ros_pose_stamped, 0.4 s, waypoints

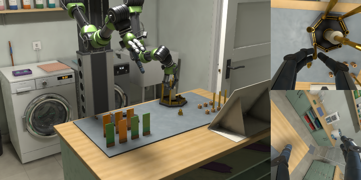R 845 -225 1294, 80 -4 -59, 53 -42 74, 126, tips 0 -75 146, 12 74 147, -12 74 147. L 488 233 993, 1 0 -100, 4 100 0, 8, tips 0 13 146, 12 -12 146, -12 -13 146. Base. Camera 1845 -883 1573, -80 50 -32, 54 84 -2
right_pose: {position: {x: 0.8452, y: -0.2248, z: 1.2937}, orientation: {x: 0.756, y: 0.475, z: 0.370, w: 0.258}}
right_gripper: {position: 0.1261}
right_thumb: {thumb_x: 0.0000, thumb_y: -0.0749, thumb_z: 0.1456}
right_index: {index_x: 0.0115, index_y: 0.0737, index_z: 0.1467}
right_middle: {middle_x: -0.0115, middle_y: 0.0737, middle_z: 0.1467}
left_pose: {position: {x: 0.4881, y: 0.2327, z: 0.9933}, orientation: {x: 0.021, y: 1.000, z: 0.002, w: 0.007}}
left_gripper: {position: 0.0080}
left_thumb: {thumb_x: 0.0000, thumb_y: 0.0128, thumb_z: 0.1458}
left_index: {index_x: 0.0115, index_y: -0.0119, index_z: 0.1459}
left_middle: {middle_x: -0.0115, middle_y: -0.0128, middle_z: 0.1463}
base: {forward: 0.0000, left: 0.0000, turn_left: 0.000}

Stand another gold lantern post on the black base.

right_pose: {position: {x: 0.8449, y: -0.2248, z: 1.2938}, orientation: {x: 0.755, y: 0.475, z: 0.369, w: 0.259}}
right_index: {index_x: 0.0115, index_y: 0.0736, index_z: 0.1468}
right_middle: {middle_x: -0.0115, middle_y: 0.0736, middle_z: 0.1468}
left_pose: {position: {x: 0.5145, y: 0.2491, z: 1.0332}, orientation: {x: 0.071, y: 0.997, z: -0.004, w: 0.011}}
left_gripper: {position: 0.0270}
left_thumb: {thumb_x: 0.0000, thumb_y: 0.0225, thumb_z: 0.1452}
left_index: {index_x: 0.0115, index_y: -0.0214, index_z: 0.1469}
left_middle: {middle_x: -0.0115, middle_y: -0.0217, middle_z: 0.1467}
base: {forward: -0.0001, left: 0.0000, turn_left: 0.000}
